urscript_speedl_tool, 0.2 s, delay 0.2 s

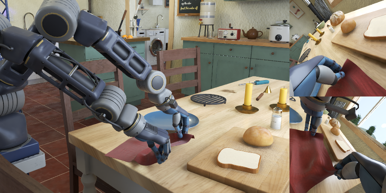R 41 377 724, 14 97 21, 99 -13 -4, 0, tips 4 41 102, 17 37 104, 3 45 109, -10 38 103. L 119 383 880, 5 99 -16, -78 -6 -62, 0, tips 15 -37 102, 19 -47 105, 4 -48 105, -10 -42 102. Camera 423, 0 27 96, 100 0 0

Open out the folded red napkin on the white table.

speedl(in_tool([-0.016, 0.012, 0.022, 0.00, 0.00, 0.00]), a=5) # right
rq_move(254) # right
set_thumb([0.000, 0.000, 0.000]) # right
set_index([0.000, 0.000, 0.000]) # right
set_middle([0.000, 0.000, 0.000]) # right
set_ring([0.000, 0.000, 0.000]) # right
speedl(in_tool([0.015, -0.006, 0.023, 0.00, 0.00, 0.00]), a=5) # left
rq_move(255) # left
set_thumb([0.000, 0.000, 0.000]) # left
set_index([0.000, 0.000, 0.000]) # left
set_middle([0.000, 0.000, 0.000]) # left
set_ring([0.000, 0.000, 0.000]) # left
